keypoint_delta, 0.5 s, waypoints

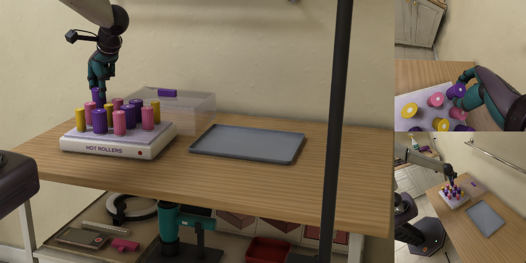R -281 360 1345, -3 100 -2, -46 0 89, 31, tips 14 22 124, 24 69 125, 7 69 125, -10 43 56, -22 42 51. Base. Camera 488, -1 34 94, 100 2 0

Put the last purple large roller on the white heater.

R500515499494501513507501487t503517496i498488497m500494498r500500500l501499501 B500500500
